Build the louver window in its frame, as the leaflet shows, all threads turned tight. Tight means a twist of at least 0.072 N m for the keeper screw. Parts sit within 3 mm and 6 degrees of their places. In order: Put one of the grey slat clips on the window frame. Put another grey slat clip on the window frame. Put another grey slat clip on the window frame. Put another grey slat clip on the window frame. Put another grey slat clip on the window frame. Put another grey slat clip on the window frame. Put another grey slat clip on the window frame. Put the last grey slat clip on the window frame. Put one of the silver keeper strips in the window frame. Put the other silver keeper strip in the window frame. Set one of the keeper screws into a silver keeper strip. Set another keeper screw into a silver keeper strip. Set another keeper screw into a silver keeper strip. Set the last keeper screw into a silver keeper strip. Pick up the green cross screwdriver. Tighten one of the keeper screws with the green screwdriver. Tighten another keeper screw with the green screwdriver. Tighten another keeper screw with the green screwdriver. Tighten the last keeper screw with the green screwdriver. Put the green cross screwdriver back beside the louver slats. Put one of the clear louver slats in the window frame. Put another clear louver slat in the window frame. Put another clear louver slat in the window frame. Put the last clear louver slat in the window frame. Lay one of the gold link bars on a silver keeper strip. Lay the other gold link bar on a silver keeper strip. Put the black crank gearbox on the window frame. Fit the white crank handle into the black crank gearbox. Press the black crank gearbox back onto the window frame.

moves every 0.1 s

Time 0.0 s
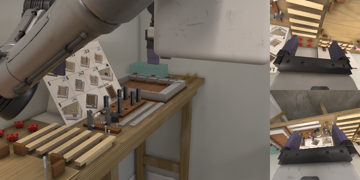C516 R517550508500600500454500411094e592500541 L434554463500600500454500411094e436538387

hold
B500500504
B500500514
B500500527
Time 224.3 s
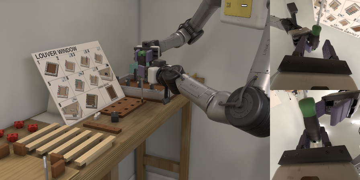C516 R502552539473500404596500473033e566540646 L506563536449500586414500449052e565564423

L491501515
L490499516
L491499514
L494500512
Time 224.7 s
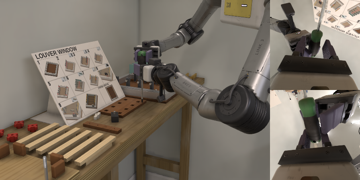C516 R502552539473500404596500473033e566540646 L502563543449500586414500449052e561564429

L496501509
L497501506
hold
hold
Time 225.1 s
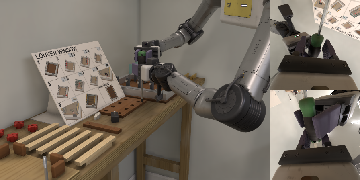C516 R502552539473500404596500473033e566540646 L501563545449500586414500449052e559565432

L500500500500500500491
L500500500
hold
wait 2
L500500500500500500491
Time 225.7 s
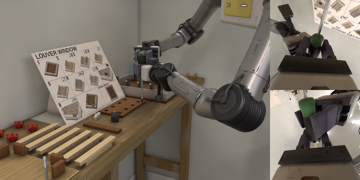C516 R502552539473500404596500473033e566540646 L501563545449500586414500449043e559565432

hold
L500500500500500500491
hold
hold
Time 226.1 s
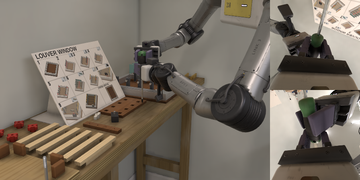C516 R502552539473500404596500473033e566540646 L501563545449500586414500449033e559565432

hold
L500500500500500500491
hold
hold
R500500500500500500516
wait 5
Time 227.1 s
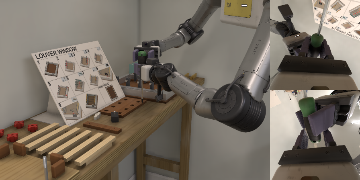C516 R502552539473500404596500473049e566540646 L501563545449500586414500449033e560565432

hold
hold
R500498502502500500500
R501495504505500499500
R501490507509500498500e487471516
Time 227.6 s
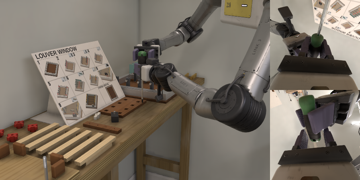C516 R503552540473504404596500473049e565537648 L501563545449500586414500449033e560565432

R502488509512500497500
R502490508512500496500
R501493506511500496500
R501494505510500497500e479461509
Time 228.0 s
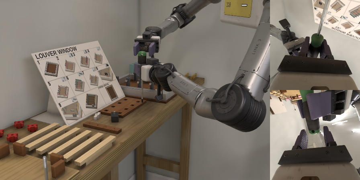C516 R503547543474521406596499473049e556519655 L501563545449500586414500449033e560565432

R501495503509500498500
R500497500508500498500e478468502
R499498500506500498500
R501498501505500498500e485474500
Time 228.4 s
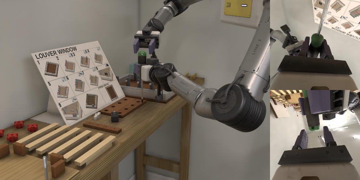C516 R503546544474532409596500473049e547505657 L501563545449500586414500449033e560565432

R503498501505499497500
R500498500505500498500
R499499499507501497500e499501499
R499498499512502496500 Le497499499
